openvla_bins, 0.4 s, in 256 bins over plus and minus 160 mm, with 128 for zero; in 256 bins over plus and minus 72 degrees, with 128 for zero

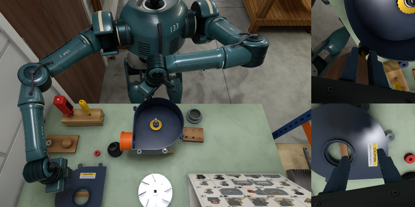R -349 302 710, 1 49 87, -16 -86 49, 46. L -24 -37 750, -13 39 91, -64 67 -38, 17. Base. Camera 1635, -1 -50 -87

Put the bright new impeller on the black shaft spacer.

125 144 142 128 125 123 106 129 123 118 128 129 128 39 128 128 128
